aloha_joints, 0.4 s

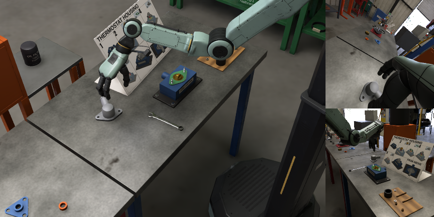R joints -42 36 68 28 -79 -49, 513 529 144, 0 0 -100, -2 100 0, 80, tips 20 7 149, 31 106 150, 8 105 150, -13 48 80. Torso joints 780. Camera -530 1148 1276, 53 -44 -72, -65 -76 -1
[-0.729, 0.631, 1.184, 0.485, -1.384, -0.852, 0.69, 0.020, 0.007, 0.149, 0.031, 0.106, 0.150, 0.008, 0.105, 0.150, -0.013, 0.048, 0.080, 0.780]

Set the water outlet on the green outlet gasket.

[-0.749, 0.793, 0.859, 0.533, -1.272, -0.999, 0.69, 0.020, 0.007, 0.149, 0.031, 0.106, 0.150, 0.008, 0.106, 0.150, -0.013, 0.048, 0.080, 0.780]
